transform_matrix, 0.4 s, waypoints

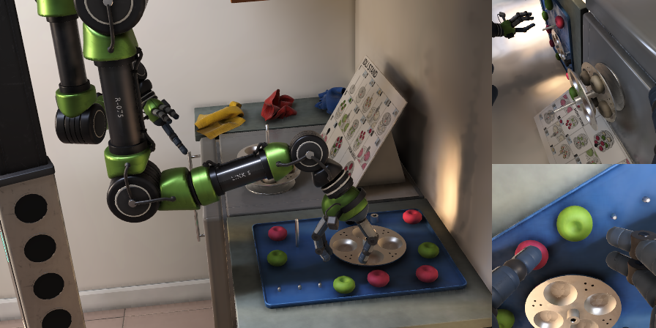R 430 -404 942, 0 1 -100, -69 72 1, 55, tips 0 -37 146, 12 35 146, -12 35 146. L 345 298 986, 18 -92 -35, 30 39 -87, 126, tips 0 75 145, 12 -74 147, -12 -74 147. Base. Camera -230 -1378 1704, 38 82 -42, 89 -45 -7
right matrix: -0.725 -0.689 -0.002 0.430 -0.689 0.725 0.006 -0.404 -0.003 0.006 -1.000 0.942; gripper: 0.055; thumb: 0.000 -0.037 0.146; index: 0.012 0.035 0.146; middle: -0.012 0.035 0.146
left matrix: -0.937 0.300 0.179 0.345 -0.051 0.390 -0.919 0.298 -0.345 -0.871 -0.351 0.986; gripper: 0.126; thumb: 0.000 0.075 0.145; index: 0.012 -0.074 0.147; middle: -0.012 -0.074 0.147
base: 0.000 0.000 0.000

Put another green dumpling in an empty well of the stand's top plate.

right matrix: -0.727 -0.686 -0.001 0.428 -0.686 0.727 0.000 -0.406 0.001 0.001 -1.000 0.877; thumb: 0.000 -0.036 0.146; index: 0.012 0.036 0.146; middle: -0.012 0.036 0.147
left matrix: -0.937 0.301 0.180 0.345 -0.051 0.390 -0.920 0.298 -0.347 -0.870 -0.350 0.986
